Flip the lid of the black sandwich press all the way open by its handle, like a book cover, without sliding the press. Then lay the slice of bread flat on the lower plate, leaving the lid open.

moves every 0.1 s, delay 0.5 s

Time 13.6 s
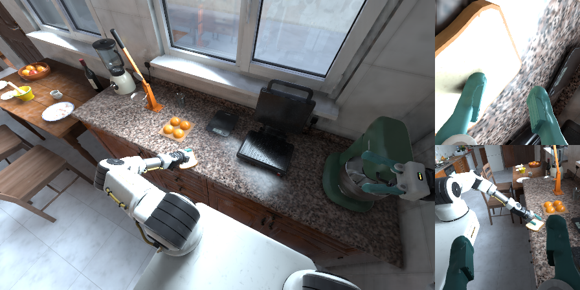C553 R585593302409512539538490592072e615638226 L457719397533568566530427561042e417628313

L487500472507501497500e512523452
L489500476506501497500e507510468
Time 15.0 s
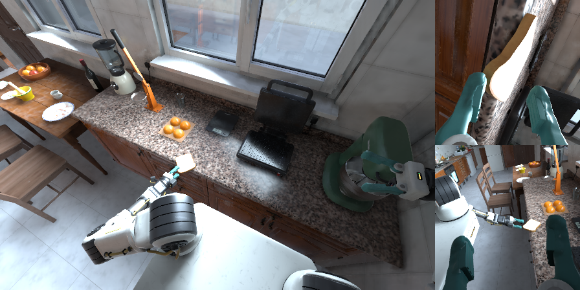C553 R585593303409512539538490592072e615638226 L445723373542536583516407532042e417650274

hold
hold
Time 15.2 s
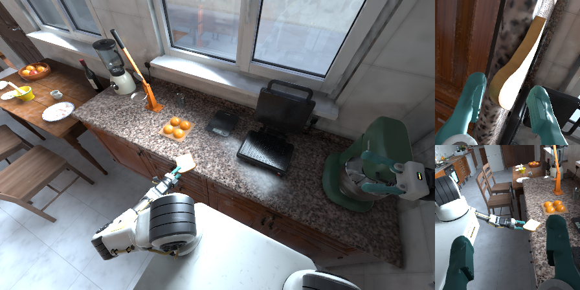C553 R585593303409512539538490592072e615638226 L446726376543534584515406530042e420654277

hold
hold
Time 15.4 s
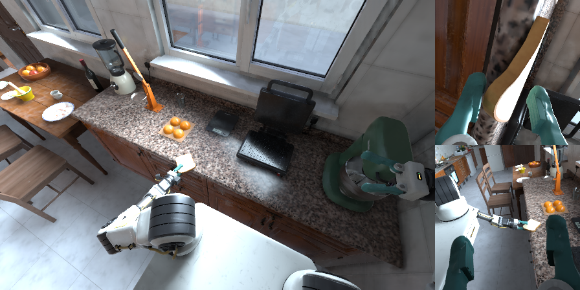C553 R585593302409512539538490592072e615639226 L448727380543534584515406530042e421656280

hold
L501499500
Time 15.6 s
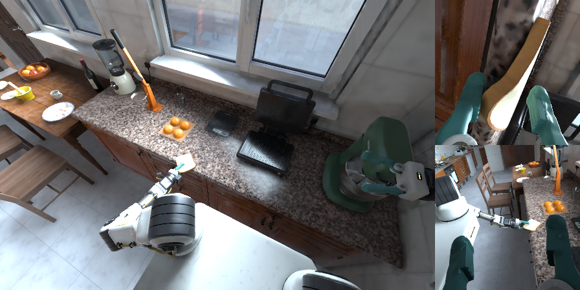C553 R585593302409512539538490592072e614638226 L449727382543534584515406530042e421656281

hold
hold
